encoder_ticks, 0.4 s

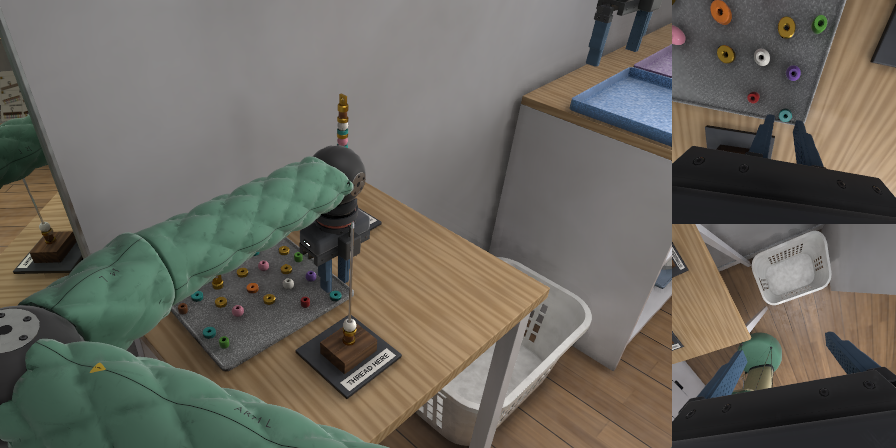R joints -9 122 27 113 -55 90 -146, 594 -441 363, 0 0 -100, 0 -100 0, 110. L joints 99 39 -100 114 95 -83 77, 688 86 50, 0 0 -100, 5 -100 0, 28. Torso joints 483. Base. Camera 106 528 712, 64 -49 -60, -60 -80 1
1942,3441,2358,3331,1426,3077,383,110,3179,2493,909,3346,3124,1103,2926,28,483,0,0,2048

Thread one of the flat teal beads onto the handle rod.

1942,3442,2358,3331,1426,3077,383,110,3162,2490,903,3343,3106,1114,2928,28,483,0,0,2048
